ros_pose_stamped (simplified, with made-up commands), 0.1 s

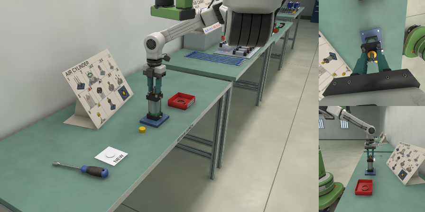R 835 -129 165, 0 0 -100, -96 -28 0, 31. Base. Camera -52 676 684, 65 -61 -45, -68 -73 1
pose: {position: {x: 0.8352, y: -0.1290, z: 0.1652}, orientation: {x: 0.801, y: -0.599, z: 0.002, w: 0.001}}
gripper: {position: 0.0307}
base: {forward: 0.0000, left: 0.0000, turn_left: 0.000}

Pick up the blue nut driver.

pose: {position: {x: 0.8323, y: -0.1237, z: 0.2071}, orientation: {x: 0.807, y: -0.590, z: 0.002, w: 0.001}}
base: {forward: 0.0000, left: 0.0001, turn_left: 0.000}
